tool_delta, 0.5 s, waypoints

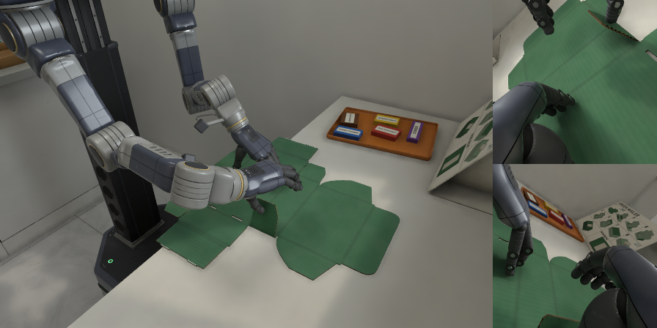R 41 492 582, 35 90 26, 72 -44 53, 70, tips 16 4 125, 21 89 126, 4 90 126, -12 90 122, -27 92 108. L -3 547 722, -2 100 2, -82 -2 58, 96, tips 16 12 123, 21 -105 125, 3 -106 126, -13 -107 122, -28 -104 102. Base. Camera 565, -2 57 82, 100 4 0

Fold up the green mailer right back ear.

R506513523500500500498t500502500i500500500m500500500r500500500l500500500 L501501507496500501500t500500500i500499500m502500501 B500500500
